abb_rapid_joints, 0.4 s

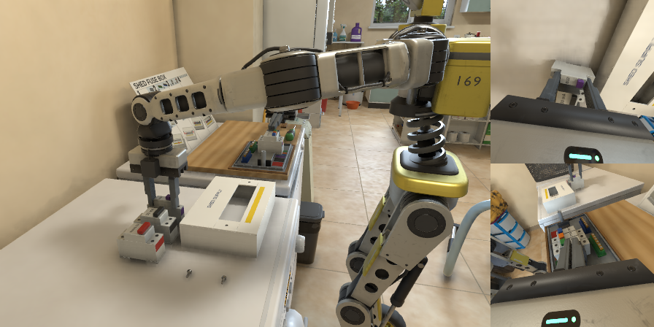R joints 48 52 -67 93 -45 50 -85, 440 -92 951, 3 93 -36, 100 -3 1, 3. L joints 86 55 -102 62 -85 76 -74, 517 438 918, 0 0 -100, -99 -16 0, 44. Torso joints 458. Base. Camera 100 948 1277, 36 -85 -39, -92 -39 -1
T_ROB_R: MoveAbsJ [47.9,52.1,-66.9,93.1,-44.9,49.6,-85.2], vmax, fine, tool0;
T_ROB_R: g_MoveTo 2.6;
T_ROB_L: MoveAbsJ [86.5,54.6,-102.2,62.4,-84.6,75.7,-73.7], vmax, fine, tool0;
T_ROB_L: g_MoveTo 44.3;
Set_torso [458.0];
Set_base [0.0,0.0,0.0];

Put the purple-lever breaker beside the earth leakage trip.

T_ROB_R: MoveAbsJ [48.0,52.0,-67.3,92.8,-45.4,49.6,-85.0], vmax, fine, tool0;
T_ROB_R: g_MoveTo 6.3;
T_ROB_L: MoveAbsJ [85.6,54.2,-102.2,61.6,-84.6,75.0,-74.0], vmax, fine, tool0;
T_ROB_L: g_MoveTo 34.3;
Set_base [-0.1,0.0,0.0];
